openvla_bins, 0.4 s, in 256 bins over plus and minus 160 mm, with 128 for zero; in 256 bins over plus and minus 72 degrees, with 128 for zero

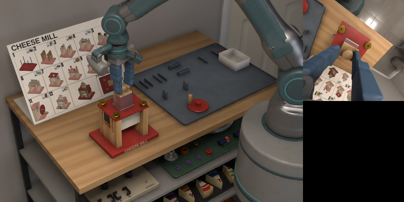R -107 -42 1661, 0 81 59, -62 46 -63, 38. Base. Camera 1165, 1 -81 -59

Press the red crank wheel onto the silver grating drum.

128 109 113 128 128 128 108 128 128 128
